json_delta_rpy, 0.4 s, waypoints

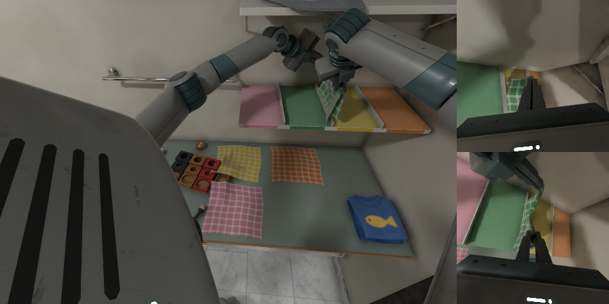R 831 -2 499, 67 -1 -75, 46 -79 41, 12. L 984 90 499, 73 -53 -43, 23 -40 89, 2. Base. Camera 110 -83 834, 57 43 -71, 58 -82 -3

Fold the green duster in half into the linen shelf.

{"right": {"position": {"x": 0.5, "y": 2.1, "z": -3.7}, "grip": 0.05}, "left": {"position": {"x": 1.7, "y": 3.8, "z": -4.5}, "rotation": {"roll": 0.2, "pitch": 0.0, "yaw": 0.0}, "grip": 0.01}}
